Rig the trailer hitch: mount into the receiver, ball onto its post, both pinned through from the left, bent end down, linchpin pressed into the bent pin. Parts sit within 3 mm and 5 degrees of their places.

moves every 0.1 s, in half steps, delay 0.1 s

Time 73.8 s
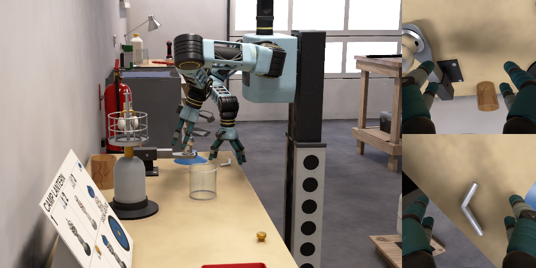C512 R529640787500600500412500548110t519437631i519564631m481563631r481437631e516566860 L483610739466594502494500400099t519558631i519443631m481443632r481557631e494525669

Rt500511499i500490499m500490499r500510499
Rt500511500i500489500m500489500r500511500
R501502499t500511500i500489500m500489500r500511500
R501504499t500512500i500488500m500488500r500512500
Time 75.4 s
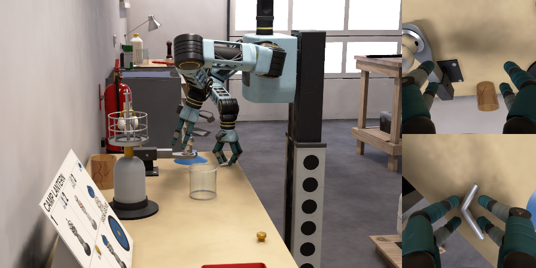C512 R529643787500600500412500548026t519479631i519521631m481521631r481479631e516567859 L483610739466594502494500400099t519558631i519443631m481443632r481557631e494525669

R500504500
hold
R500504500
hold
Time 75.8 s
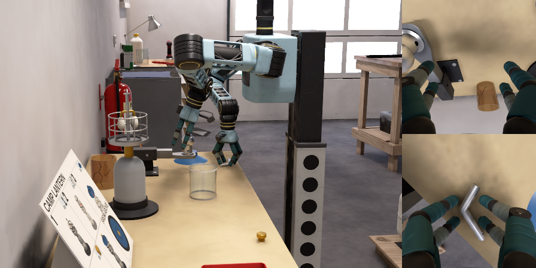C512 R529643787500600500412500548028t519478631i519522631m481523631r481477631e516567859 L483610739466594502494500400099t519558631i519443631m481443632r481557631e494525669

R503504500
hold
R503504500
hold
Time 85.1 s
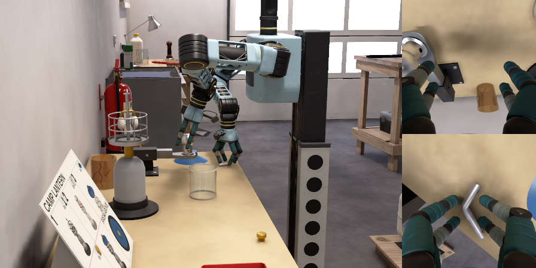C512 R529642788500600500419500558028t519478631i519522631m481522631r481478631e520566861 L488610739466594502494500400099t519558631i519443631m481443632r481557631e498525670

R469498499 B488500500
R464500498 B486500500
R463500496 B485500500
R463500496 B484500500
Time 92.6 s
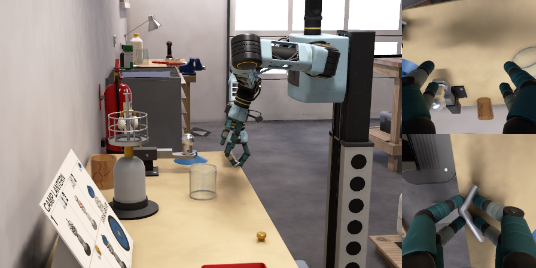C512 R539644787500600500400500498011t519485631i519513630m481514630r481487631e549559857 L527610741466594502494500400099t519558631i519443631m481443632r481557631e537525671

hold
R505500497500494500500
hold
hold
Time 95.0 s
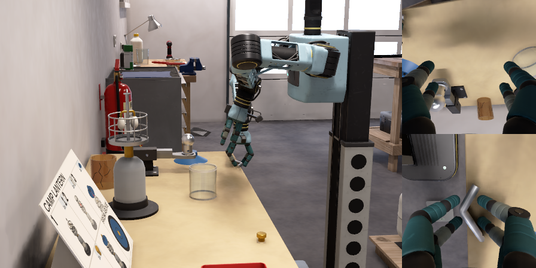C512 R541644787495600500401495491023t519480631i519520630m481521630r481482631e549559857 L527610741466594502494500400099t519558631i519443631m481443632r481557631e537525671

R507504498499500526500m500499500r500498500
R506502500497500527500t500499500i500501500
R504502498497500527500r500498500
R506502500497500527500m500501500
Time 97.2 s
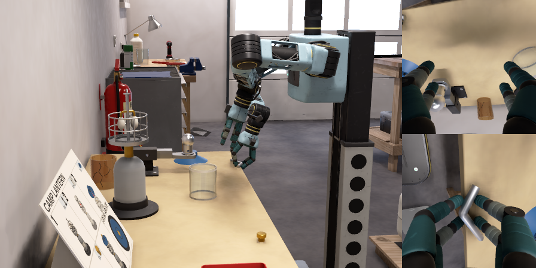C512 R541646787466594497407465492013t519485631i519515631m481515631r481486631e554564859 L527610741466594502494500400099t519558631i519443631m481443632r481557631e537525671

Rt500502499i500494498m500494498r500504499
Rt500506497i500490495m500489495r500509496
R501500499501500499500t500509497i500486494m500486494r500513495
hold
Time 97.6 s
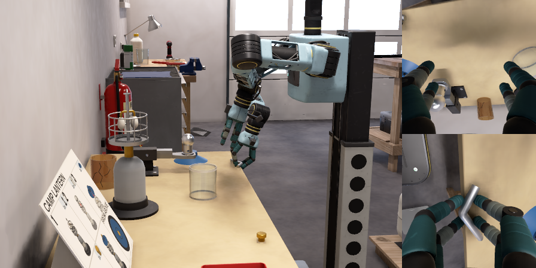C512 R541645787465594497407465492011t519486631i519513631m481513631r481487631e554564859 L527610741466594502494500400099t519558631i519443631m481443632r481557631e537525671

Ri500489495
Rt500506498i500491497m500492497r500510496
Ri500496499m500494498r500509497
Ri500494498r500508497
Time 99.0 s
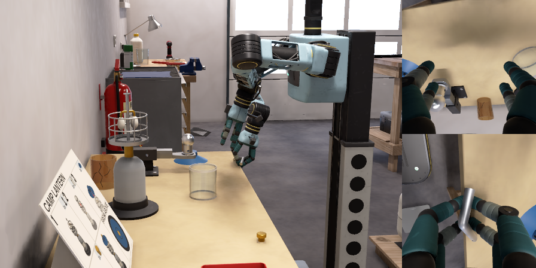C512 R541644787466594498406466491000t519492629i519504628m481504628r481493629e553564859 L527610741466594502494500400099t519558631i519443631m481443632r481557631e537525671

R497484497520498502500t500501502
R494486497520500502500t500496502i500500503
R493488496520500502500t499500500i500501500m500500501r500501500
R487494496515500498500t499504498i500495497m500494498r500508497
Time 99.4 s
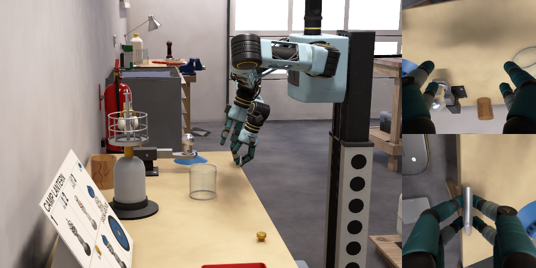C512 R540642787465594507407466488000t519490631i519506631m481510631r481488631e550565855 L527610741466594502494500400099t519558631i519443631m481443632r481557631e537525671

R486498498509502492500t500508496i500491494m500488495r500513495
R483500498504502487500i500491495m500490495r500511495
R483498498502502483500t500506497i500491496m500491496r500509496
R481498497502502483500
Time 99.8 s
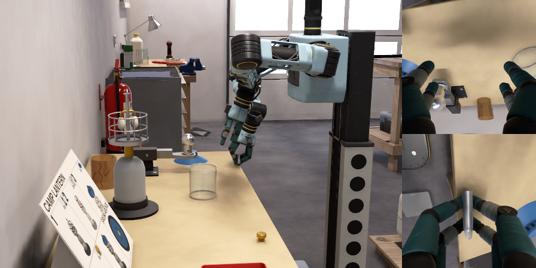C512 R538642787469594513405471487000t519493630i519504629m481504629r481495629e548565852 L527610741466594502494500400099t519558631i519443631m481443632r481557631e537525671

R480498495502502480500t500501502i500500502m500506503r500495503
R478498494502504480500
R477498496502504480500t500503501
R477498496502504480500t500502498i500497498m500497499r500503499
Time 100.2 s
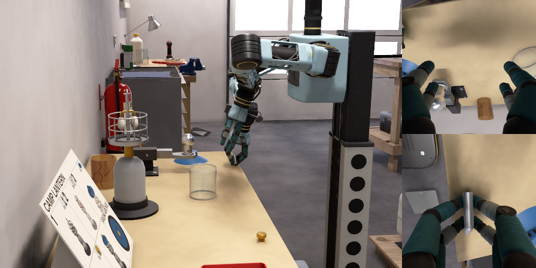C512 R535642787479597514403481488000t519492632i519506632m481508631r481491631e546563851 L527610741466594502494500400099t519558631i519443631m481443632r481557631e537525671

R479498497502504480500t500505496i500491495m500491496r500509496
R480498498500504482500t500507496i500487493m500486494r500513494
R482500500500502482500
R483500498501502484500t500507497
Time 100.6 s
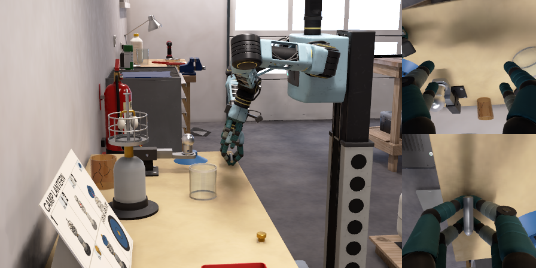C512 R532642786490598515401491490000t519493630i519505630m481503629r481495629e544562850 L527610741466594502494500400099t519558631i519443631m481443632r481557631e537525671

R486498498501502487500
R491498498501502490500t500507497r500509496
R493498499
hold
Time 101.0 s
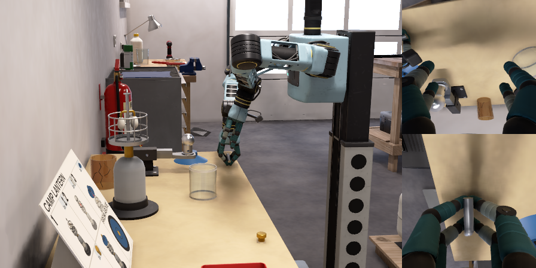C512 R530642786497599516400499491000t519494630i519505630m481503630r481494630e543562848 L527610741466594502494500400099t519558631i519443631m481443632r481557631e537525671

Ri500488494
hold
hold
R504500498
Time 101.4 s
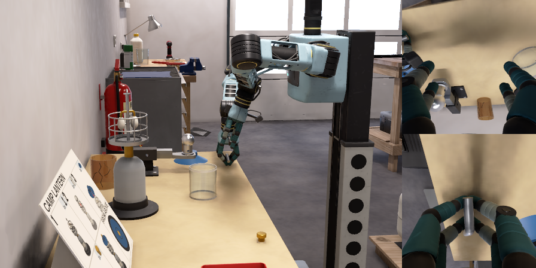C512 R529642786498599516400500491000t519494630i519504630m481505630r481493630e543562848 L527610741466594502494500400099t519558631i519443631m481443632r481557631e537525671

R507502501
R510504501
R511504502
R510502501
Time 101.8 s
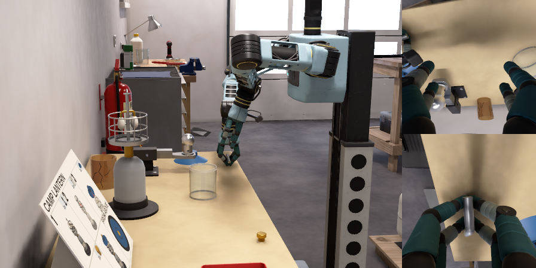C512 R530643786498599516400499491000t519494630i519504630m481505630r481493630e543562848 L527610741466594502494500400099t519558631i519443631m481443632r481557631e537525671

hold
Rt500503498i500494497m500494497r500506497
Rt500497500i500503500m500503500r500498500
Rt500492501i500509501m500509501r500493501
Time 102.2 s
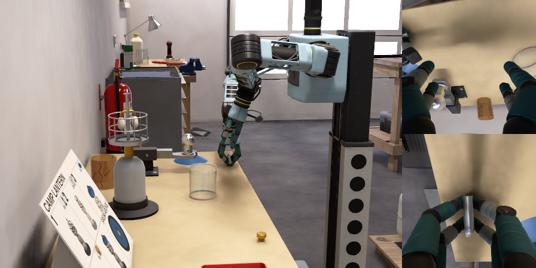C512 R531643786498599516400499491000t519493630i519505630m481505630r481493630e543562848 L527610741466594502494500400099t519558631i519443631m481443632r481557631e537525671

Ri500509501m500509501r500493501
Rt500495501i500508501
Rt500497500i500505500r500497500
Rt500499500i500502500
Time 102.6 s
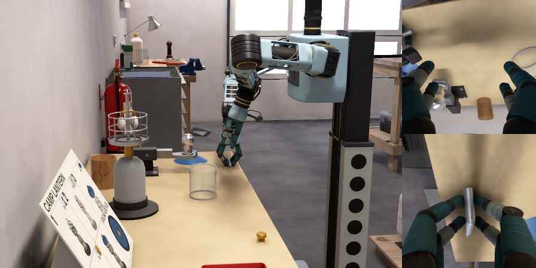C512 R531643786498599516400499491012t519486631i519514631m481514631r481486631e543562848 L527610741466594502494500400099t519558631i519443631m481443632r481557631e537525671

hold
Ri500499500
hold
hold
R501498499501500499500
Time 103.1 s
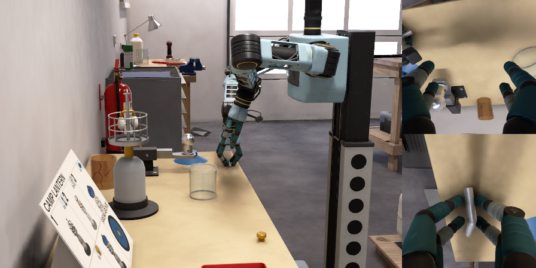C512 R530643786498599516400499491014t519485631i519515631m481515631r481485631e543562848 L527610741466594502494500400099t519558631i519443631m481443632r481557631e537525671

R501498499504500498500
R501496499506500500500
R503494497510500501500
R504492496510500501500
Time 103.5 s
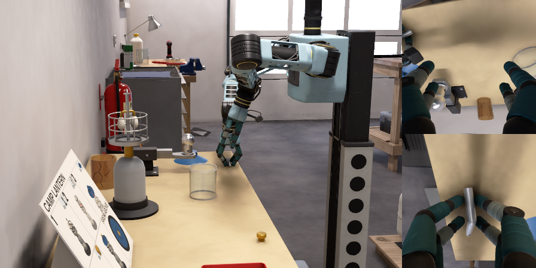C512 R530643786499598518400500491013t519485631i519515631m481515631r481485631e543562848 L527610741466594502494500400099t519558631i519443631m481443632r481557631e537525671

R503492494513500501500
hold
R501496496508502500500
hold
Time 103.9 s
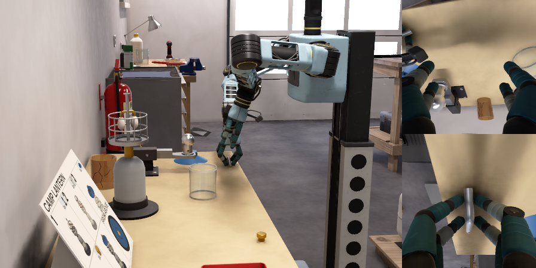C512 R531642786498597523400501491013t519485631i519515631m481515631r481485631e541562845 L527610741466594502494500400099t519558631i519443631m481443632r481557631e537525671

hold
R503498500501500501500
hold
hold
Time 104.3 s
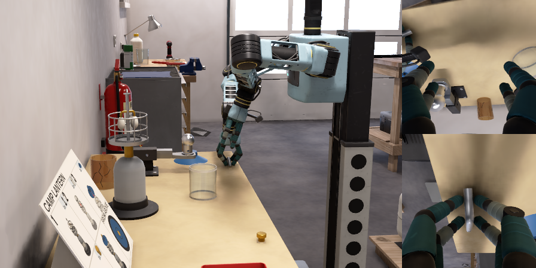C512 R531642786499597525400501492013t519485631i519515631m481515631r481485631e541563843 L527610741466594502494500400099t519558631i519443631m481443632r481557631e537525671

hold
Rt500505500i500494500m500494500r500505500
hold
Rt500503500i500494500m500494500r500505500
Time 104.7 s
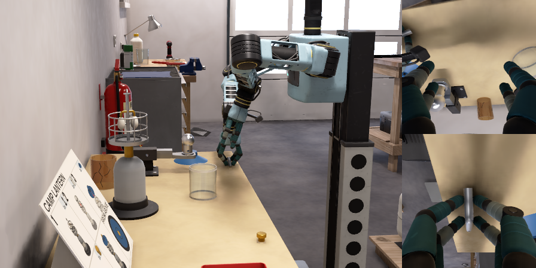C512 R531642786498597525400500492010t519487632i519513632m481513632r481487631e541563843 L527610741466594502494500400099t519558631i519443631m481443632r481557631e537525671

Rt500503498i500496498m500496498r500504498
Rt500506497i500491496m500491496r500509496
Rt500510496i500486493m500486493r500513494
Rr500513494
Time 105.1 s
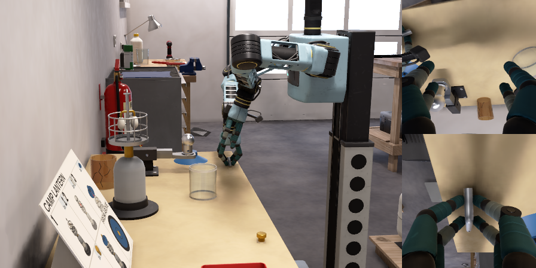C512 R531642786498597525400501492008t519487631i519512632m481512632r481488631e541563843 L527610741466594502494500400099t519558631i519443631m481443632r481557631e537525671

hold
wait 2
R500496500
R500492500
R501488499
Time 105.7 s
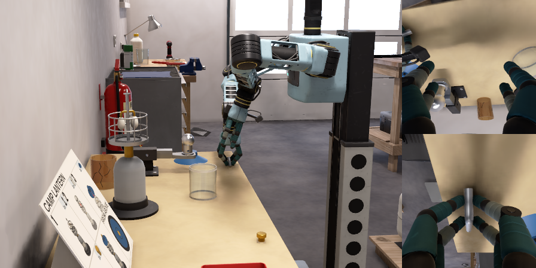C512 R531642786498597525400501492007t518488631i519511631m481511631r481488631e541563843 L527610741466594502494500400099t519558631i519443631m481443632r481557631e537525671

R503484500
R503484500
R501486499
R501490499
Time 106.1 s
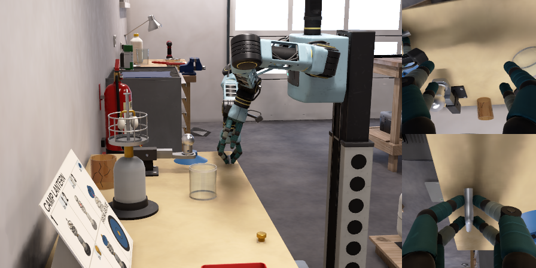C512 R531640786498597525400500492007t518488631i519511631m481511631r481488631e541562844 L527610741466594502494500400099t519558631i519443631m481443632r481557631e537525671

hold
hold
hold
R500490500503500500500 L502498489500496500500
R500480500506502500500 L502498477501490499500
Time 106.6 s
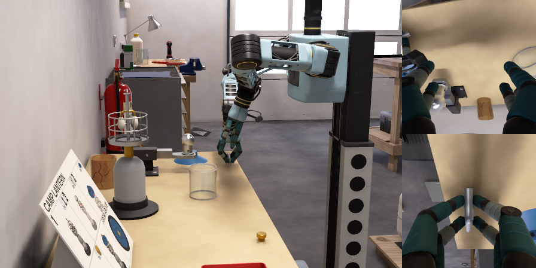C512 R531639786498597525400500492007t518488631i519511631m481511631r481488631e540561844 L527610741466594502494500400099t519558631i519443631m481443632r481557631e537525671

R496466499508504500500 L502496459501482496500
R494456497511506499500 L501494442503476494500
R494448497513508501500 L502494432503472494500
R496446496514508499500 L502492426503470494500
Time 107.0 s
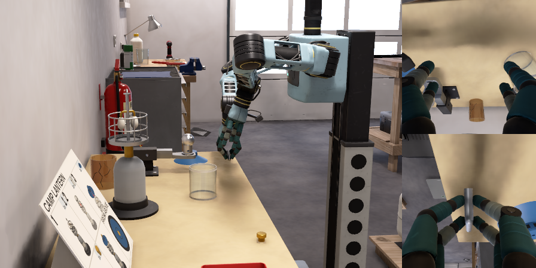C512 R530634786499596529400501494007t518488631i519511631m481511631r481488631e539560843 L527609734468595500503501400099t519558631i519443631m481443632r481557631e539525667

R494444497516510501500 L500492425501468493500
R493446499516510501500e480476477 L502492426501468493500
R493446499516510501500e477468474 L502494426501468493500
R493444499516508501500e473452473 L502494426501468493500
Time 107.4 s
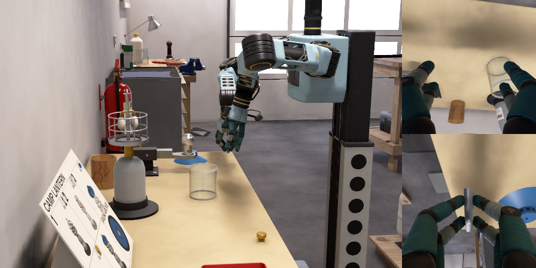C512 R529626785501593536400501499007t518488631i519511631m481511631r481488631e537557840 L527608723472596496520502402099t519558631i519443631m481443632r481557631e545524657

R494444497514508499500e473446470 L503494428501470493500
R494444497514508499500e474442469 L504496426501470493500
R496446499514510499500e477442469 L503496425501470493500
R494446500516510501500e480442471 L504496423501468493500
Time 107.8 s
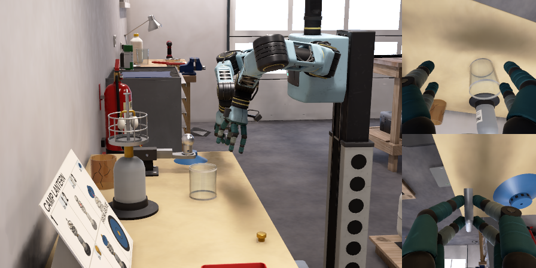C512 R527617785502590543400501503007t518488631i519511631m481511631r481488631e533550836 L527608711476597493535502406099t519558631i519443631m481443632r481557631e553524647

R494446500516510501500e481438467 L504494423501468493500
R494446500516508501500e484438467 L506494425501468493500
R496446499514508499500e485434465 L504492426501468493500
R496448499514508499500e491438468 L506494427501470493500
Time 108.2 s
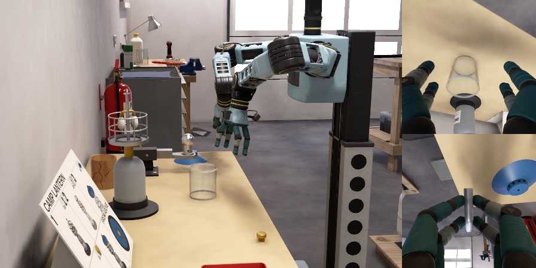C512 R526609785504587550400500508007t518488631i519511631m481511631r481488631e530541832 L527607699482598491551501414099t519558631i519443631m481443632r481557631e562526639

R494454500513508498500e493448469 L505494437503474494500
R496462502511506499500e496458475 L503496452501480496500
Re498472482 L503496470500486497500
R500488503
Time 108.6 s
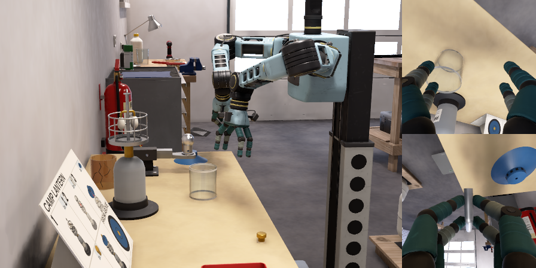C512 R526602785507583555401500512007t518488631i519511631m481511631r481488631e529532827 L528606690486599490562501421099t519558631i519443631m481443632r481557631e572527633

hold
hold
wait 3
R503498503 L500498503
hold
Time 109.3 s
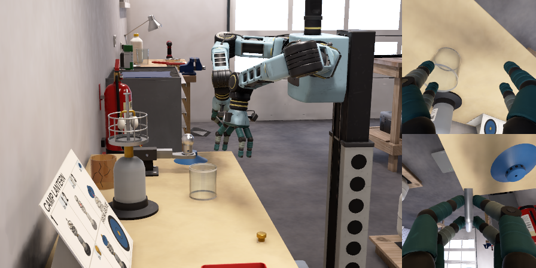C512 R525601785507583556401500512007t518488631i519511631m481511631r481488631e528530826 L528606688487599489564500423099t519558631i519443631m481443632r481557631e573528633

L502498504
L502498504
hold
hold
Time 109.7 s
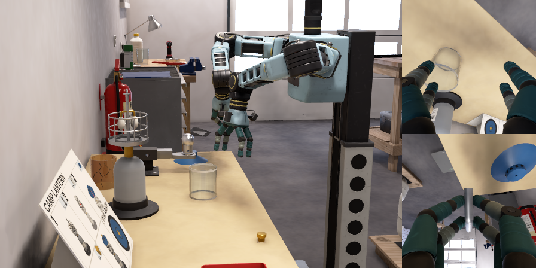C512 R525601785507583556401500512007t518488631i519511631m481511631r481488631e528530826 L528606689487599489564500423099t519558631i519443631m481443632r481557631e573527633

hold
B503501502
B511505508
B522511516
B534516525
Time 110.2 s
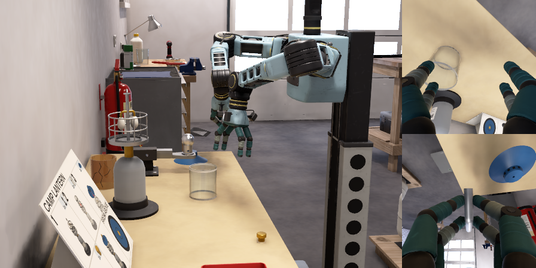C512 R523601783506583556401500511007t518488631i519511631m481511631r481488631e526530825 L527606687487598489565500424099t519558631i519443631m481443632r481557631e572527632

B543521532
R496500496 B550524536
B552526538
B551525538
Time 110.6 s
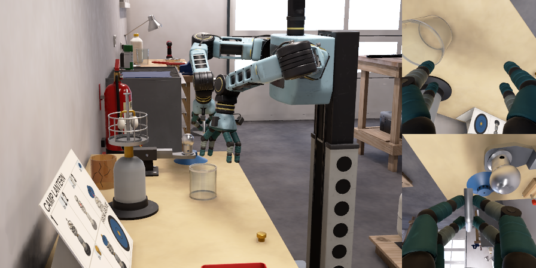C512 R502601764501583556400500502007t518488631i519511631m481511631r481488631e505530808 L515606668488599488571500430099t519558631i519443631m481443632r481557631e567527620

B547523535
B541519530
B531515523
B519509514
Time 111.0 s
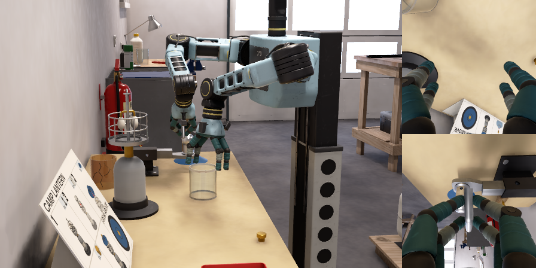C512 R484601743496582556400500492007t518488631i519511631m481511631r481488631e481530787 L506606649490599487578500437099t519558631i519443631m481443632r481557631e562527605

hold
hold
hold
hold
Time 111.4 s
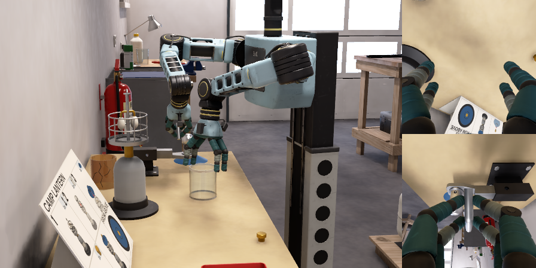C512 R482601740495583556400500491007t518488631i519511631m481511631r481488631e476530781 L505606646489599486579500438099t519558631i519443631m481443632r481557631e561527601

hold
hold
hold
hold
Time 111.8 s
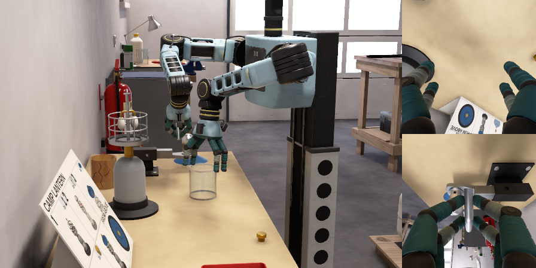C512 R481601740495582556400500491007t518488631i519511631m481511631r481488631e476530781 L504606646490599487579500438099t519558631i519443631m481443632r481557631e561527601

hold
hold
hold
R493506499
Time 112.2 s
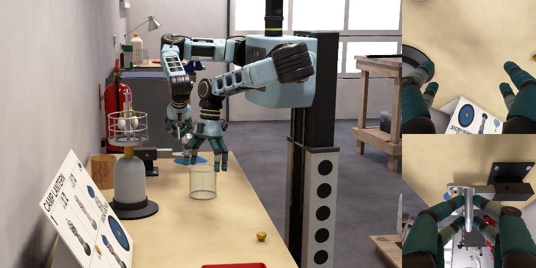C512 R482601740495583556400500491007t518488631i519511631m481511631r481488631e476530781 L505606646490599487579500438099t519558631i519443631m481443632r481557631e561527601

R484516497e501496487
R470528492e502494477
R458538490e501498474
R450544487
